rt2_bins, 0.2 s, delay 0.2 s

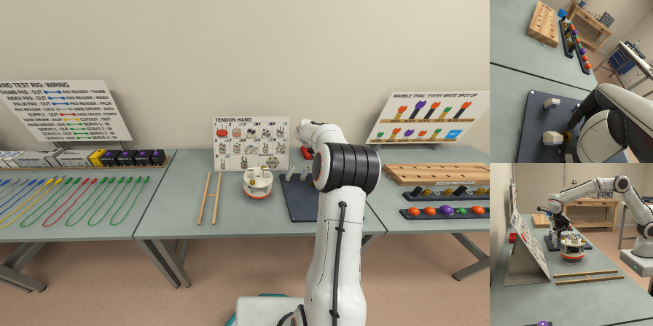R 632 -223 25, 0 0 -100, -47 -88 0, 18, tips 21 39 176, 21 94 178, 9 62 106, -14 57 94, -30 55 85. Base. Camera 28 157 620, 78 1 -62, 1 -100 0

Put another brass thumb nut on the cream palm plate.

0 128 128 128 128 128 128 242 128 130 128 128 126 128 128 128 128 128 128 128 128 128 128 128 128 128
